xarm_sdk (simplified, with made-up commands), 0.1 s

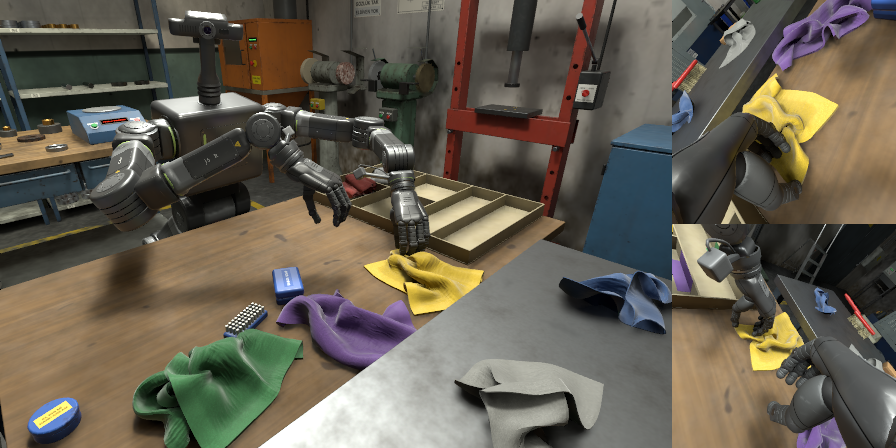R 602 -56 931, 7 6 -100, 82 57 9, 30, tips 15 24 124, 21 70 125, 4 69 125, -13 70 122, -28 73 110. L 685 110 819, 3 -2 -100, -79 61 -4, 37, tips 15 -21 125, 21 -73 125, 4 -73 126, -13 -73 122, -28 -75 109. Base. Camera 1161 -597 1272, -64 65 -42, 72 70 -2
right.set_servo_cartesian([602.0, -55.7, 930.8, 174.9, -0.3, 124.8])
right.set_gripper_position(269)
right.move_thumb(15.1, 24.0, 124.5)
right.move_index(21.2, 69.6, 125.4)
right.move_middle(4.0, 69.2, 125.2)
right.move_ring(-12.5, 70.2, 121.7)
right.move_little(-27.9, 72.6, 109.6)
left.set_servo_cartesian([685.1, 109.6, 819.4, -177.9, 0.4, -127.9])
left.set_gripper_position(330)
left.move_thumb(15.1, -20.9, 124.7)
left.move_index(20.7, -72.8, 125.3)
left.move_middle(4.1, -73.4, 125.6)
left.move_ring(-12.8, -73.4, 121.9)
left.move_little(-27.8, -75.4, 109.3)
base.move(0.0, 0.0, 0.0)

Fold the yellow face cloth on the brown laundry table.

right.set_servo_cartesian([601.8, -55.8, 931.0, 174.9, -0.3, 124.8])
right.set_gripper_position(268)
right.move_thumb(15.0, 24.6, 124.5)
right.move_index(21.2, 70.4, 125.5)
right.move_middle(3.9, 69.2, 125.2)
right.move_ring(-12.6, 70.1, 121.7)
right.move_little(-27.8, 73.0, 109.5)
left.set_servo_cartesian([685.2, 108.5, 814.3, -178.0, 0.4, -127.9])
left.set_gripper_position(327)
left.move_thumb(15.2, -21.7, 124.7)
left.move_index(20.7, -72.4, 125.3)
left.move_middle(4.1, -72.1, 125.7)
left.move_ring(-12.7, -72.8, 121.9)
left.move_little(-27.8, -75.2, 109.3)
base.move(-0.1, 0.0, 0.0)
